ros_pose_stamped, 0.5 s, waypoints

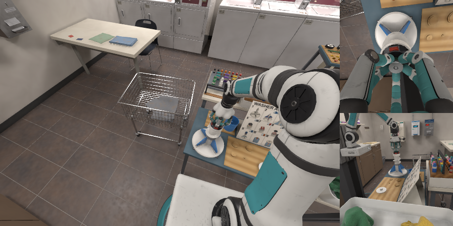R 518 64 1000, 0 0 -100, -91 -42 0, 24, tips 0 -21 145, 19 -6 146, 11 16 145, -12 16 146, -20 -7 145. Base. Camera 15 209 1644, 59 17 -79, 28 -96 0
pose: {position: {x: 0.5178, y: 0.0637, z: 0.9999}, orientation: {x: 0.842, y: -0.540, z: 0.001, w: 0.001}}
gripper: {position: 0.0243}
thumb: {thumb_x: 0.0000, thumb_y: -0.0207, thumb_z: 0.1451}
index: {index_x: 0.0190, index_y: -0.0061, index_z: 0.1456}
middle: {middle_x: 0.0114, middle_y: 0.0159, middle_z: 0.1449}
ring: {ring_x: -0.0122, ring_y: 0.0160, ring_z: 0.1458}
little: {little_x: -0.0198, little_y: -0.0072, little_z: 0.1453}
base: {forward: 0.0000, left: 0.0000, turn_left: 0.000}

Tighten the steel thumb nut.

pose: {position: {x: 0.5173, y: 0.0642, z: 1.0009}, orientation: {x: 0.848, y: -0.530, z: 0.000, w: 0.002}}
gripper: {position: 0.0272}
thumb: {thumb_x: 0.0000, thumb_y: -0.0224, thumb_z: 0.1454}
index: {index_x: 0.0204, index_y: -0.0068, index_z: 0.1458}
middle: {middle_x: 0.0129, middle_y: 0.0168, middle_z: 0.1448}
ring: {ring_x: -0.0121, ring_y: 0.0167, ring_z: 0.1463}
little: {little_x: -0.0210, little_y: -0.0072, little_z: 0.1454}
base: {forward: 0.0001, left: -0.0001, turn_left: 0.001}
